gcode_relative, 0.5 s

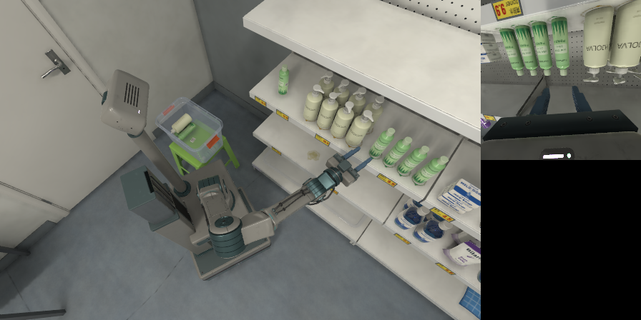R 605 -209 1051, 99 13 6, -13 99 1, 44. Base. Camera 83 -446 1890, 13 45 -88, 90 -43 -9

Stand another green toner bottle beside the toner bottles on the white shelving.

G91 G1 X-11.9 Y-3.1 Z3.4 A-0.5 B2.2 C-0.4 S43.9
